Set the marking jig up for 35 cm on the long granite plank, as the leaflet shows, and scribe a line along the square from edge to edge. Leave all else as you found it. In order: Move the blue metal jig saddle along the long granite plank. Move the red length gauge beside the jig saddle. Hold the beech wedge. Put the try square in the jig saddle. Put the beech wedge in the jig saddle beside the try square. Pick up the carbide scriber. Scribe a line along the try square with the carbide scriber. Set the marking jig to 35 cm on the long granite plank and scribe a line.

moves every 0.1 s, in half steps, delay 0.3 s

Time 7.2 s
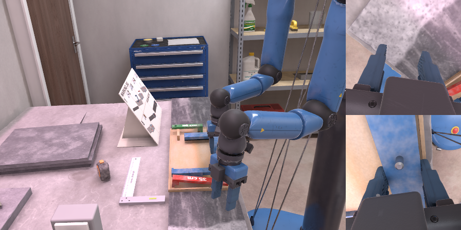C524 R540660508501600500600499500048e600597559 L528640410489599495445498583048e604596450

R494438539498484503500
R493464562499480502500
R490480582501476503500
R489490595501472503500
R487490601500472504500
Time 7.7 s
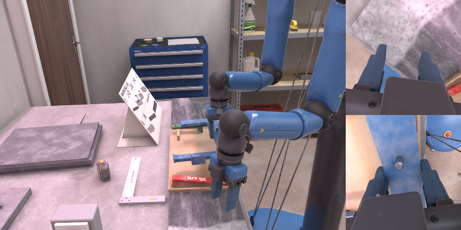C524 R539643513502600499600498510048e601597561 L528640410489599495445498583048e604596450

R490490601501472506500
R489490598502472504500
R488490599501472503500
R487490601500472504500
R487490601500472504500
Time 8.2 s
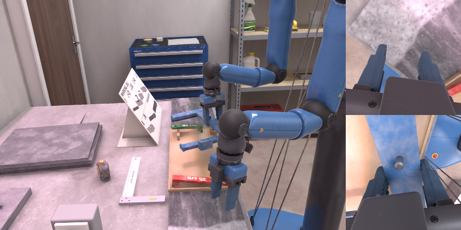C524 R537642539503600499592498538048e609597566 L528640410489599495445498583048e604596450

R485490600500472504500
R487492601500472504500
R489494602501472503500
R489494602501472503500
R487490601500470504500
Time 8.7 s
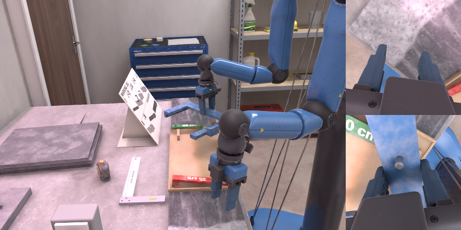C524 R533641567503600499577498564048e610597565 L528640410489599495445498583048e604596450

R488490599498470503500
R488490599498470503500
R486490598499470502500
R485488600499470502500
R484490602498470503500
